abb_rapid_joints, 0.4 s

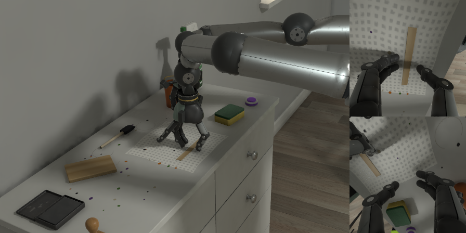R joints 81 -15 -4 8 -50 -86 88, 721 9 61, 3 4 -100, 92 -39 1, 38, tips 0 -28 145, 23 27 147, 0 27 147, -23 102 129. L joints 100 15 -116 67 -72 18 146, 641 131 21, 0 0 -100, -100 -5 0, 38, tips 0 29 145, 23 -27 147, 0 -27 147, -23 -96 135. Torso joints 720. Camera -35 1238 776, 49 -75 -45, -85 -52 -5
T_ROB_R: MoveAbsJ [80.8,-14.8,-3.9,8.4,-50.0,-85.7,88.3], vmax, fine, tool0;
T_ROB_R: g_MoveTo 37.7;
T_ROB_R: Set_thumb [0.0,-28.4,145.2];
T_ROB_R: Set_index [23.0,26.7,146.7];
T_ROB_R: Set_middle [0.0,27.0,146.6];
T_ROB_R: Set_ring [-23.0,102.4,129.1];
T_ROB_L: MoveAbsJ [100.3,14.6,-115.9,67.4,-72.0,17.6,146.1], vmax, fine, tool0;
T_ROB_L: g_MoveTo 37.7;
T_ROB_L: Set_thumb [0.0,28.6,145.1];
T_ROB_L: Set_index [23.0,-26.7,146.8];
T_ROB_L: Set_middle [0.0,-26.8,146.8];
T_ROB_L: Set_ring [-23.0,-96.4,134.5];
Set_torso [720.4];

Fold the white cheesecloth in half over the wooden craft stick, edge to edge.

T_ROB_R: MoveAbsJ [79.6,-15.5,-3.4,10.2,-45.8,-89.0,83.9], vmax, fine, tool0;
T_ROB_R: g_MoveTo 37.6;
T_ROB_R: Set_thumb [0.0,-28.6,145.2];
T_ROB_R: Set_index [23.0,27.0,146.4];
T_ROB_R: Set_middle [0.0,27.1,146.5];
T_ROB_R: Set_ring [-23.0,102.4,129.2];
T_ROB_L: MoveAbsJ [99.7,14.4,-116.1,66.7,-71.4,17.5,145.9], vmax, fine, tool0;
T_ROB_L: g_MoveTo 38.0;
T_ROB_L: Set_thumb [0.0,28.3,145.2];
T_ROB_L: Set_index [23.0,-27.0,146.4];
T_ROB_L: Set_middle [0.0,-26.6,146.8];
T_ROB_L: Set_ring [-23.0,-99.6,131.5];
Set_torso [719.5];
